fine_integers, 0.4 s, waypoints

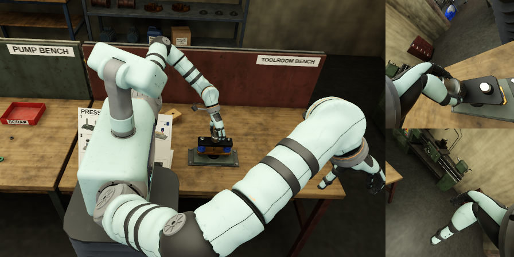R 507 -240 616, 0 0 -100, 100 0 0, 81, tips 13 -10 103, 18 89 104, 3 90 105. L 322 384 155, 0 0 -100, -56 83 0, 42, tips 13 -11 105, 17 -65 105, 3 -66 106. Base. Camera 176 -603 1083, 3 74 -67, 100 0 4
50711,-24046,61588,22209,22219,32,8060,1262,-1035,10330,1784,8898,10428,339,8962,10528,32159,38357,15521,-9225,30007,45,4206,1311,-1106,10458,1746,-6545,10530,338,-6598,10564,0,0,0

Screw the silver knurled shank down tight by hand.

50716,-24064,61583,22208,22219,26,8060,1258,-1031,10331,1784,8896,10429,337,8960,10529,32183,38329,15527,-9221,30008,45,2395,1352,-2479,10260,1751,-5568,10396,334,-5865,10442,0,0,-2
